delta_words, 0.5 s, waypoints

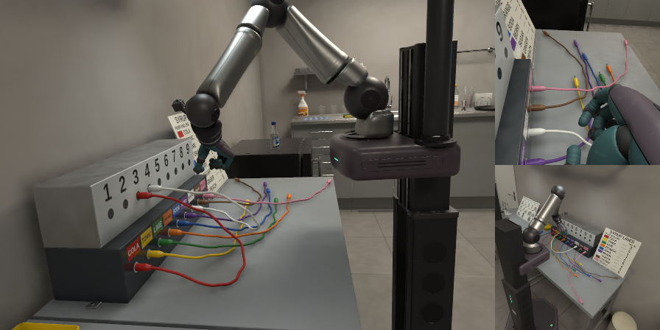R -131 229 999, -39 88 25, 59 3 81, 14, tips 17 27 106, 17 68 108, 6 43 74, -10 41 66, -22 39 59. Base. Camera 416, -1 21 98, 100 7 0

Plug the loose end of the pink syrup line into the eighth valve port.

R right 145 down 24 away 132 tipnear 4 cw 24 tipright 2 open 1t500499500i500500500m500500500r500500500l500500500
